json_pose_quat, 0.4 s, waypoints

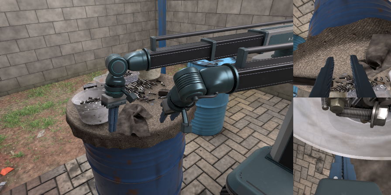R 921 -378 17, 22 2 -98, -96 -17 -22, 1. L 759 -258 55, -19 -54 -82, 94 -34 0, 29. Camera 1101 129 439, -48 -72 -50, -81 58 -5
{"right": {"position": [0.921, -0.378, 0.017], "rotation": [0.078, -0.761, 0.639, -0.080], "gripper": 0.001}, "left": {"position": [0.759, -0.258, 0.055], "rotation": [0.173, 0.780, 0.550, -0.246], "gripper": 0.029}}

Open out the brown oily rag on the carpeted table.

{"right": {"position": [0.900, -0.378, 0.048], "rotation": [0.190, -0.755, 0.597, -0.195], "gripper": 0.007}, "left": {"position": [0.758, -0.258, 0.055], "rotation": [0.173, 0.780, 0.550, -0.245]}}
